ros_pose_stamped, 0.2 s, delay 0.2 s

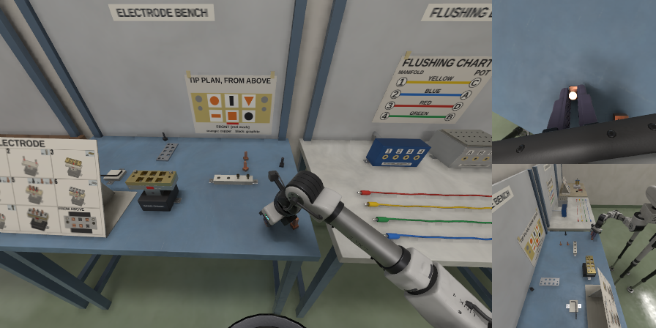R 614 47 39, 25 31 -92, 79 -61 1, 12. Base. Camera 253 23 542, 75 21 -63, 27 -96 0
pose: {position: {x: 0.6145, y: 0.0470, z: 0.0394}, orientation: {x: -0.879, y: -0.431, z: -0.184, w: 0.087}}
gripper: {position: 0.0118}
base: {forward: 0.0000, left: 0.0000, turn_left: 0.000}

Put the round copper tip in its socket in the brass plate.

pose: {position: {x: 0.6147, y: 0.0480, z: 0.0444}, orientation: {x: -0.879, y: -0.431, z: -0.184, w: 0.087}}
gripper: {position: 0.0003}
